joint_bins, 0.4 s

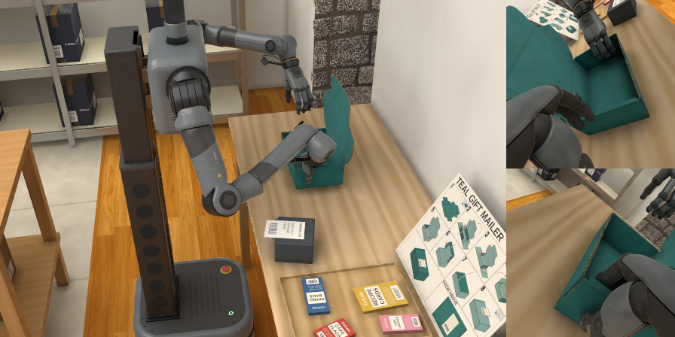R joints 7 31 -24 117 62 -84 -50, 430 -104 844, -1 0 -100, 0 100 0, 4, tips 16 39 122, 25 58 124, 6 59 124, -14 61 120. L joints 4 71 -14 128 86 -62 -31, 448 230 942, 0 2 -100, -36 93 2, 72, tips 17 -2 124, 28 -91 125, 6 -91 125, -17 -91 121. Torso joints 699. Base. Camera 91 -1681 2021, 8 81 -57, 99 -12 -3

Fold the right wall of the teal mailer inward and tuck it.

145 123 125 104 133 129 118 0 127 120 133 129 133 130 128 130 130 128 129 129 129 128 127 128 128 128 128 191 128 128 128 128 128 128 128 128 128 128 128 128 128 128 128 128
